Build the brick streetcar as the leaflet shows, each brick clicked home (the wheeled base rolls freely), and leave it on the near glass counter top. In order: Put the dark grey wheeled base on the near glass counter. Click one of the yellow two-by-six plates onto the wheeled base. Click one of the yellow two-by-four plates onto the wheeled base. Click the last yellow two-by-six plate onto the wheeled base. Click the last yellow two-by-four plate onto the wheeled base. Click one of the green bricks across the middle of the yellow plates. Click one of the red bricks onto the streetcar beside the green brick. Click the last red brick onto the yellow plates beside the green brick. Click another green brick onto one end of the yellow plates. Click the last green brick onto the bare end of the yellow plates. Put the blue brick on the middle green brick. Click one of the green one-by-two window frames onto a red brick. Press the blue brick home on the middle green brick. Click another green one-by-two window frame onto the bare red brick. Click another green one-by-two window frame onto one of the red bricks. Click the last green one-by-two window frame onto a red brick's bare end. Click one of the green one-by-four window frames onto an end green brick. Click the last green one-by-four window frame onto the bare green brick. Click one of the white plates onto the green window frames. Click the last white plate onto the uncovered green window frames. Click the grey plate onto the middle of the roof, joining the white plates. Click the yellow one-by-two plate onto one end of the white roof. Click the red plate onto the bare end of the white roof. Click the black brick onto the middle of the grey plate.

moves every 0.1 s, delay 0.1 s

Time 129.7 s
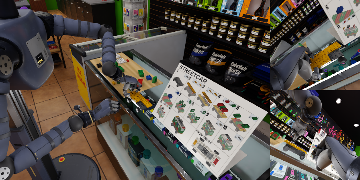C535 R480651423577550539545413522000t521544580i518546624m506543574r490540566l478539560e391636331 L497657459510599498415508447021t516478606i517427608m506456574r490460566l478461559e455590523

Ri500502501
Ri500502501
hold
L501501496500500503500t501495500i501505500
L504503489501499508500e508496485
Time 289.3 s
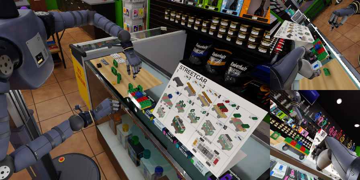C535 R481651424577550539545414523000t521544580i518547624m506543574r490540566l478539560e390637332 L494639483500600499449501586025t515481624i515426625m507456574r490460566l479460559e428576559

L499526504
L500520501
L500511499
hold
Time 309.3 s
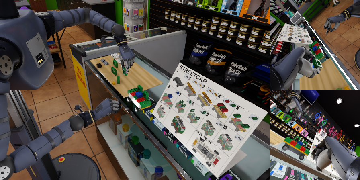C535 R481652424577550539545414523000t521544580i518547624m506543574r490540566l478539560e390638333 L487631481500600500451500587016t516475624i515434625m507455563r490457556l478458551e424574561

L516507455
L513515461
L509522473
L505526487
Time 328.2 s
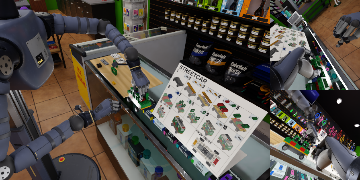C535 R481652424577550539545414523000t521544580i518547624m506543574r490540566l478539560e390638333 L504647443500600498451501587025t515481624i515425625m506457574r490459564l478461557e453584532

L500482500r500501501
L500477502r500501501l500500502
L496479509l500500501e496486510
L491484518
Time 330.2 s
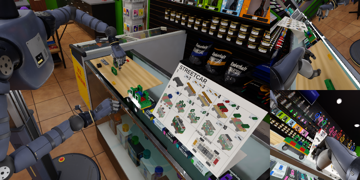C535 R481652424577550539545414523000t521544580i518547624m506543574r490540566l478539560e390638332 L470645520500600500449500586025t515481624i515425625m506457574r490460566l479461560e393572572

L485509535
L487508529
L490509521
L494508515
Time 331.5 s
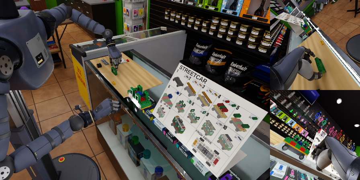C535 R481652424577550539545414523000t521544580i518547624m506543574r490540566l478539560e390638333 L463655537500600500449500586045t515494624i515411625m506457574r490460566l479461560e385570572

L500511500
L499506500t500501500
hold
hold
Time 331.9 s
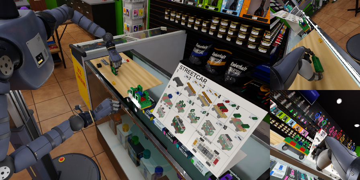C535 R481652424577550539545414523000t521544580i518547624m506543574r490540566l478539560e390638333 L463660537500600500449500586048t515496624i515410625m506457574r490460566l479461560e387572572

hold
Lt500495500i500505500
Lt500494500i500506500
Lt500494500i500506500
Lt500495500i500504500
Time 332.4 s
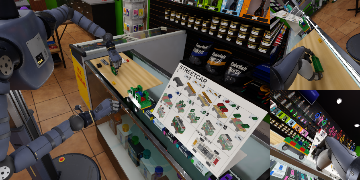C535 R481652424577550539545414523000t521544580i518547624m506543574r490540566l478539560e390638333 L463660537500600500449500586043t515493624i515414625m506457574r490460566l479461560e387572572

Lt501488500i501512500m500500499r500500499l500500499
Lt502473496i503527496m500500497r500500497l501500498
Lt503461491i504539490l501500497
Lt502464493i503535492m500500497r500500497
Lt502468494i503532493m500500497r500500497l501500497
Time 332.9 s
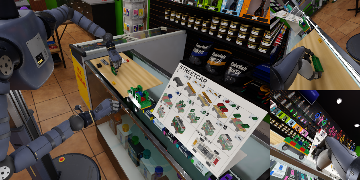C535 R481652424577550539545414523000t521544580i518547624m506543574r490540566l478539560e390638333 L463660537500600500449500586037t515489624i516417625m506457572r490460564l479461557e387572572

Lt502474496i502526496m500500497r500500497
Lt502481498i501520498m500500497r500500497l500500498
L500497500t502486499i501515499m500500497r500500497l500500498
L500494499t501490499i501511499m500500497l500499498
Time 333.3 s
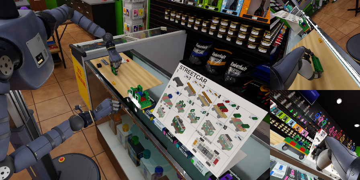C535 R481652424577550539545414523000t521544580i518547624m506543574r490540566l478539560e390638333 L463660537500600500449500586038t515489624i515417625m506456568r490460560l479461554e387572572

L500487499t500491499i501510499m500500497r500499498l500499498
L500481500t500488499i501513499
L499476500t500484499i501516499m500499498l500499499
L500475500r499499499
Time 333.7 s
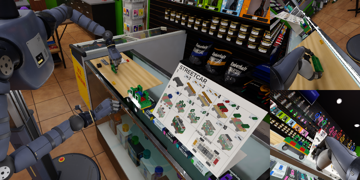C535 R481652424577550539545414523000t521544580i518547624m506543574r490540566l478539560e390638333 L463655537500600500448500586039t515491624i515417625m506456564r490460558l479460552e385570572

L500484500t501484499l500499499
Lt502482498i502517498r500499499l500499499
L500500500t501480498i502519498r500498499
Lt501480498i502520498
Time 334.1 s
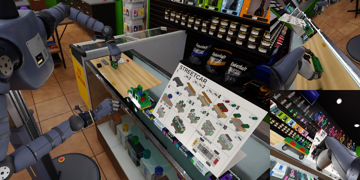C535 R481652424577550539545414523000t521544580i518547624m506543574r490540566l478539560e390638333 L463648537500600500449500586039t515490624i515417625m506455563r490459557l478459551e382569572

L501498499t501482498i502518498
L503490494500496500500t501483498i501517498
L506481487500491500500t501484499i501516499
L511478478500486500500t501485499i501515499
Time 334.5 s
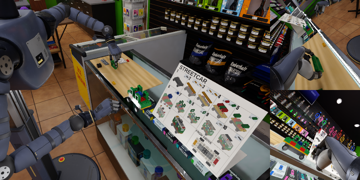C535 R481652424577550539545414523000t521544580i518547624m506543574r490540566l478539560e390638333 L463647536500600500447500585039t515490624i515417625m506455563r490457556l478458551e382569572

L514481471500483500500t501486499i501514499
L516485468500481500500
L516488469500481500500t501487499
L515489470499481500500
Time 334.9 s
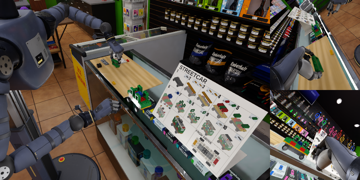C535 R481652424577550539545414523000t521544580i518547624m506543574r490540566l478539560e390638333 L469639525500600500428500570039t515490624i515417626m506455563r490457556l478458551e383569572

L514489472499480500500i501513499
L513490473500480500500
L513491473500480500500e526505498
L514493473499480500500e531504496
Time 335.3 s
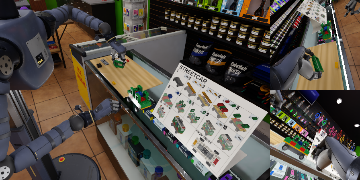C535 R481652424577550539545414523000t521544580i518547624m506543574r490540566l478539560e390638333 L475634513499600500412500547039t515490624i515417626m506455563r490457556l478458551e391571572

L514494473499480500500
L514494473500481500500
L514495473500481499500
L514497473500480500500
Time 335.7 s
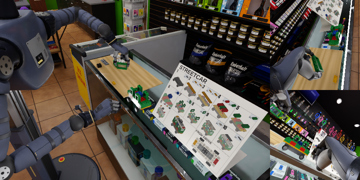C535 R481652424577550539545414523000t521544580i518547624m506543574r490540566l478539560e390638333 L481632501500600499402500520039t515490624i515417626m506455563r490457556l478458551e405574569

L513498472500480500500
L514498471500481500500
L515500470500481500500
L516501468500481500500
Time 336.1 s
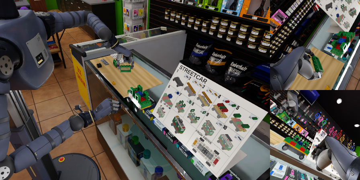C535 R481652424577550539545414523000t521544580i518547624m506543574r490540566l478539560e390638333 L487630490500600498400500491039t515490624i515417626m506455563r490457556l478458551e424578561

L516503466500481500500e546510460
L517508466500481500500e542511457
L516515468500483500500e535513457
L511523477500488500500e521515470
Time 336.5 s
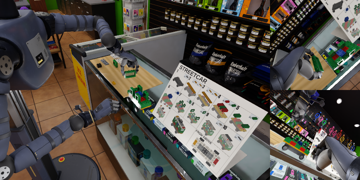C535 R481652424577550539545414523000t521544580i518547624m506543574r490540566l478539560e390638333 L494632476501600498407500464039t515490624i515417626m506455563r490457556l478458551e443583544

L505528489500494499500e509514482
L501525497500497499500t499487499
L499519500
L500510501
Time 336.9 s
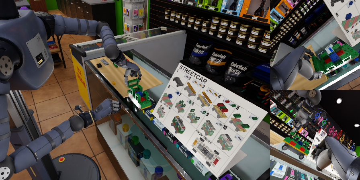C535 R481652424577550539545414523000t521544580i518547624m506543574r490540566l478539560e390638333 L497643469501600498412500452039t515490624i515417626m506455563r490457556l478458551e449589535

L500504500
hold
hold
L500501501t501487499
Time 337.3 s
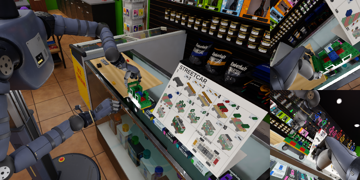C535 R481652424577550539545414523000t521544580i518547624m506543574r490540566l478539560e390638333 L497645469501600498412500452039t514490624i515417626m506455563r490457556l478458551e449590535

L499502501500499500500
L499502501
L500502500
L500502500
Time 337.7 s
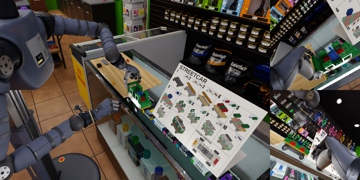C535 R481652424577550539545414523000t521544580i518547624m506543574r490540566l478539560e390638333 L497646469501600498412500452039t514490624i515417626m506455563r490457556l478458551e449591535

L500502500
L500502500
L500503500
Lt502487499
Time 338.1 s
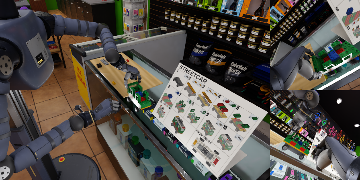C535 R481652424577550539545414523000t521544580i518547624m506543574r490540566l478539560e390638333 L497647469501600498412500452039t514490624i515417626m506455563r490457556l478458551e449591535

hold
hold
hold
R505498514500501500500
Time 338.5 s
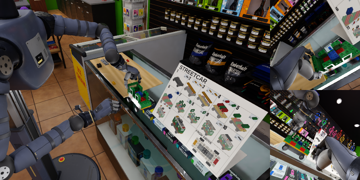C535 R481652424577550539545414523000t521544580i518547624m506543574r490540566l478539560e390638333 L497647469502600498412501452039t515490624i515417626m506455563r490457556l478458551e449591535

R511495529500503500500 Lt502479498i502520497l500500501
R517494539500505500500 Lt503470495i503530494
R520494541500505500500
R523495538500505500500 Lt502469495i503530494
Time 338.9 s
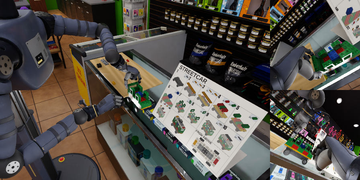C535 R486650434579550536545413521000t521544580i518547624m506543574r490540566l478539560e392644344 L497647469502600498412501452039t515490624i515418625m506455563r490457556l478458551e449591535

R525498531500504500500 Ll501500500
R524500522500503500500 Lt502469494
R520501515500502500500
R511506508
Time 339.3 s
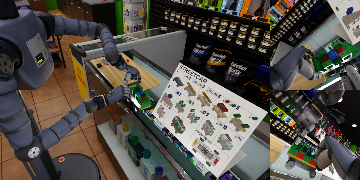C535 R496649447581550531546413518000t521544580i518547624m506543574r490540566l478539560e400648361 L497647469502600498412500452038t515490624i515418625m506455563r490457556l478458551e449591535

R504510502
R500511500
R500510499i499501500
R500508500 L500502500
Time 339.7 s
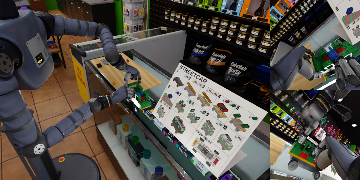C535 R499652449581550530547413518000t521544580i518547624m506543574r490540566l478539560e402648364 L497647469502600498412501452038t515490624i515418625m506455563r490457556l478458551e449591535

R501507500 L500503500
R501506501i500501500 L500505500
R501506500i500499500 L500507500
L500509500
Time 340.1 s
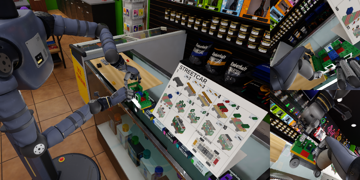C535 R499653449582549530546413517000t521544580i517549625m506543574r490540566l478539560e402648364 L497647469502600498413501452038t515489624i515417625m506455563r490457556l478458551e448591535

L500510501
Ri500496499 L500510501
L500511501
Ri501495498 L500511501
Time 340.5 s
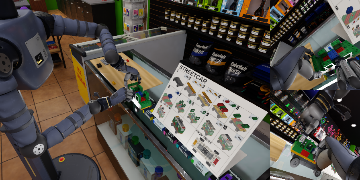C535 R498654449582549531546413517000t521544580i517551626m506543574r490540566l478539560e402648364 L497648469502600498413501452038t515489624i515417625m506455563r490457556l478458551e448592535

Ri501494498 L500510501500500501500
L500508501
L500506501
L500504501
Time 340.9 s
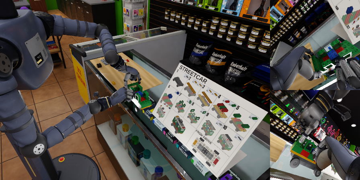C535 R498653449582549531546413517000t521544580i517550625m506543574r490540566l478539560e402648364 L497648469503600498413501451038t515489624i515417625m506455563r490457556l478458551e448592535

Ri501495498 L501502500
R502501500
R502496500i501494498
R501492500
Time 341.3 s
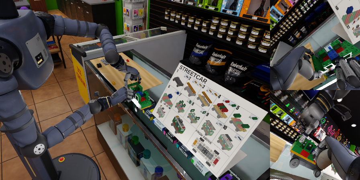C535 R499653449582549530546413517000t521544580i517548624m506543574r490540566l478539560e402648364 L497648469502600498413501451038t515489624i515417625m506455563r490457556l478458551e448592535

R500488500e501500499
R500488500i500498499e501499499
R498491499i500501500e500499499
R490496494
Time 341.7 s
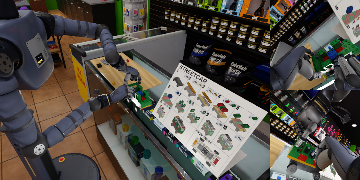C535 R499649449581550530547413518000t521544580i518544623m506543574r490540566l478539560e402648364 L497648469502600498413501452038t515489624i515417625m506455563r490457556l478458551e448592535

R482499488500499500500
R476501481500497500500
R474503475500496500500
R476504470500496500500
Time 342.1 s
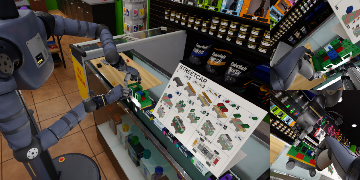C535 R492648444581550532546413519000t521543580i518544623m506543574r490540566l478539560e397648357 L497648469502600498412501452038t515489624i515417625m506455563r490457556l478458551e448592535

R480505468501496500500
R485506470501496500500
R489506473500497500500
R492505477500498500500
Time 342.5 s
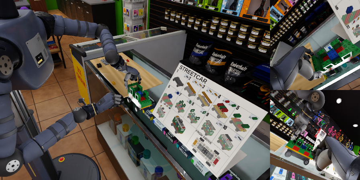C535 R483650432578550537545413521000t521543580i518544623m506543574r490540566l478539560e390643342 L497648469502600498413501452038t515489624i515417625m506455563r490457556l478458551e448592535

R495504481500498500500
R497503490
R499501497
hold
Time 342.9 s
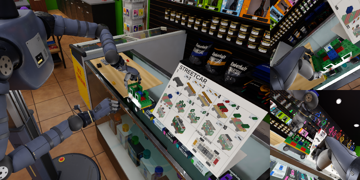C535 R480651424577550539545413522000t521543580i518544623m506543574r490540566l478539560e388638333 L497648469502600498413501452038t515489624i515417625m506455563r490457556l478458551e448592535

hold
hold
hold
hold
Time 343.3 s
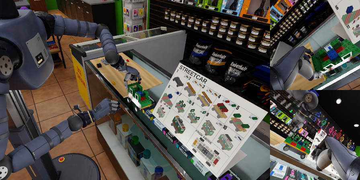C535 R480651424577550539545413522000t521543580i518544623m506543574r490540566l478539560e388638333 L497648469502600498413501452038t515489624i515417625m506455563r490457556l478458551e448592535

hold
hold
L500500500t503474496i502526495
L500499500t501489499i501511499
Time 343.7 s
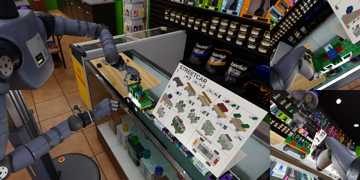C535 R480651424577550539545413522000t521543580i518544623m506543574r490540566l478539560e388638333 L497648469502600498413501452038t515489624i515417625m506455563r490457556l478458551e448592535

L500498500t500501500i500499500
L500497500t500502500i500498500
L500492500t500503500i500498500
R500500500 L500487500t500503500i500497500
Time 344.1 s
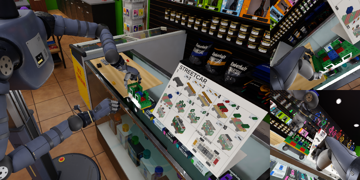C535 R480651424577550539545413522000t521543580i518544623m506543574r490540566l478539560e388638333 L497648469502600498413500452041t515492624i515415625m506455563r490457556l478458551e448592535

L500482500t500507500i500493500m500501504r500502503l500502502
L500480501t500505500i500496500m500500506r500503504l500501503e502488503
L497481508500503500500t500502500m500500506r500502506l500502506
L494484517500507500500m500500506
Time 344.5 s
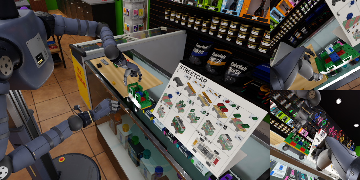C535 R480651424577550539545413522000t521543581i518544623m506543574r490540566l478539560e388638333 L497641469502600498413501452050t515498624i515409625m506456567r490459559l478460553e449589535

L490489529500512500500m500501505l500500503
L486494538500515500500r500500502l501500502
L485497541500517500500m500500502r500500502
L485499540500518501500r500500502
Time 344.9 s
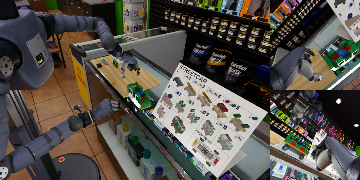C535 R480652424577550539545413522000t521543581i518544623m506543574r490540566l478539560e388638333 L493636480501600498406501466049t515497624i515410625m506457573r490460563l478460558e439584549

L486500538500518501500r500500502l500500501
L487501536500518500500e451483529
L488502535500518500500
L488502534500518500500
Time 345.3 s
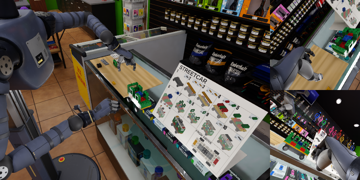C535 R480651424577550539545413522000t521543581i518544623m506543574r490540566l478539560e388638333 L487636497500600498400500492049t515497624i515410625m506456574r490460566l479461559e418578564

L488504534500518500500
L488505533500519500500
L488505532500519500500
L489505532500518500500
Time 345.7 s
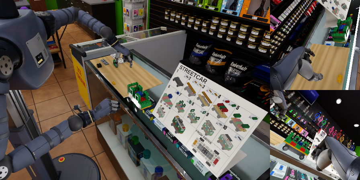C535 R480651424577550539545413522000t521543581i518544623m506543574r490540566l478539560e388638333 L482637511500600499402500519049t515497624i515410625m506456574r490460566l478461560e399573570

L489506532501518500500
L489507532501519500500
L489507532500519500500
L489507533500519500500
